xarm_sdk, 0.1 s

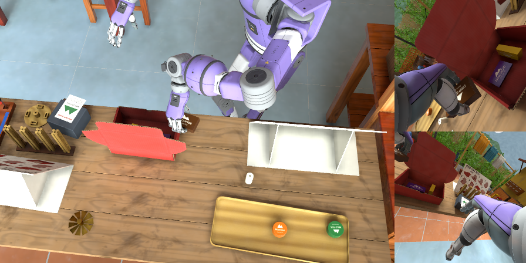R 430 -295 1007, 9 3 -100, 94 33 9, 96, tips 15 -12 123, 21 104 125, 4 106 125, -12 106 121. L 476 123 956, -23 19 -96, -90 -41 13, 48, tips 14 -13 125, 21 -77 125, 4 -77 125, -13 -77 121. Base. Camera 855 716 2142, -29 -39 -88, -78 62 -2
right.set_servo_cartesian([430.4, -294.5, 1006.6, 174.7, 0.2, 109.2])
right.set_gripper_position(850)
right.move_thumb(14.8, -12.1, 123.0)
right.move_index(21.0, 104.0, 124.8)
right.move_middle(4.0, 106.4, 125.4)
right.move_ring(-12.4, 106.4, 121.3)
left.set_servo_cartesian([476.3, 122.7, 956.5, 172.2, 15.4, -67.4])
left.set_gripper_position(429)
left.move_thumb(14.3, -13.4, 124.5)
left.move_index(20.8, -76.9, 125.4)
left.move_middle(3.8, -76.9, 125.4)
left.move_ring(-12.9, -76.7, 121.3)
base.move(0.0, 0.0, 0.0)

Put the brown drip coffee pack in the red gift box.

right.set_servo_cartesian([430.3, -294.2, 1006.6, 174.7, 0.1, 109.2])
right.move_thumb(14.9, -12.2, 123.1)
right.move_index(21.1, 105.9, 124.8)
right.move_middle(4.1, 106.6, 125.4)
right.move_ring(-12.4, 106.6, 121.2)
left.set_servo_cartesian([515.2, 84.1, 928.8, 179.8, 14.4, -56.6])
left.set_gripper_position(295)
left.move_thumb(14.4, -43.5, 117.7)
left.move_index(20.3, -59.9, 122.3)
left.move_middle(4.1, -66.9, 123.1)
left.move_ring(-12.6, -72.6, 120.7)
